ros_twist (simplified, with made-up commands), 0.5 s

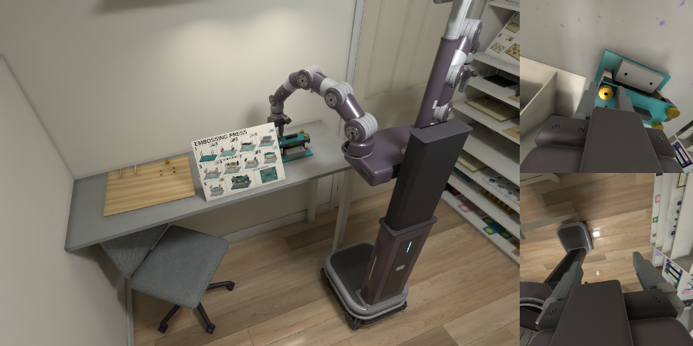R 229 -469 329, 0 -1 -100, 0 -100 1, 94. L 520 373 118, 1 0 -100, 17 -99 0, 37. Base. Camera -843 909 1094, 73 -23 -65, -34 -94 -5

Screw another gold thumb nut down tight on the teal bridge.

right_twist: {linear: {x: 0.000, y: 0.000, z: 0.000}, angular: {x: 0.00, y: 0.00, z: 0.00}}
right_gripper: {position: 0.094}
left_twist: {linear: {x: -0.001, y: -0.003, z: -0.002}, angular: {x: 0.00, y: 0.00, z: 0.77}}
left_gripper: {position: 0.035}
cmd_vel: {linear: {x: 0.000, y: 0.000}, angular: {z: 0.000}}
